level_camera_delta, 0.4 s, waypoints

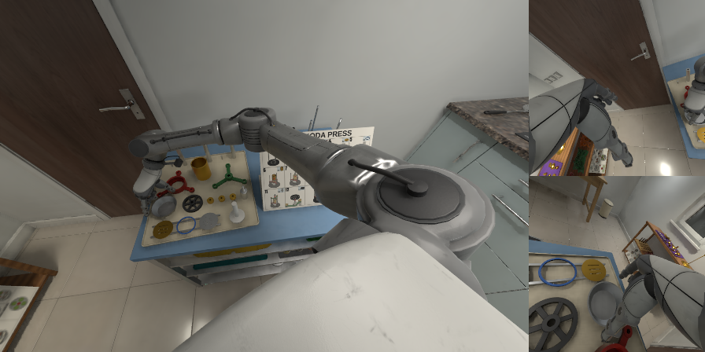R -390 578 349, 0 100 1, -54 1 -84, 73, tips 9 -10 133, 16 112 134, 7 47 80, -11 44 71. L -558 176 175, 0 100 0, 57 0 -82, 104, tips 9 10 133, 25 -112 135, 7 -113 135, -11 -113 131. Base. Head -35 50. Camera 641, 0 77 64, 100 0 0

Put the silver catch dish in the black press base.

R501512500499500500500t500500500i500500501m500500500r500500500 L500500500500500500500 B500500500 E500500
